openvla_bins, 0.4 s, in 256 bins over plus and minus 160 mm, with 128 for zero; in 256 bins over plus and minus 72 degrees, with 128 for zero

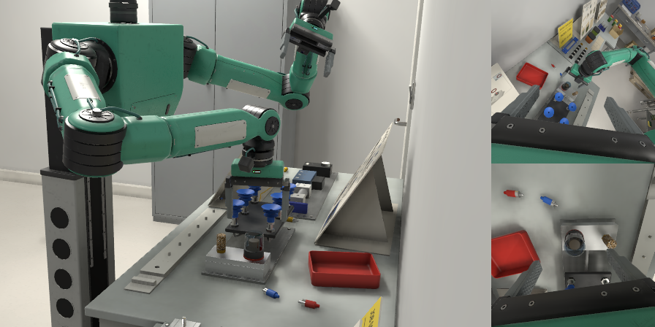R 25 112 1240, -1 96 29, -99 -5 11, 110. L 149 -252 1384, -18 78 -60, -92 -36 -19, 110. Base. Camera 575, 3 -97 -26

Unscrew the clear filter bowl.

126 132 125 125 131 131 255 128 128 128 128 128 128 255 128 128 128
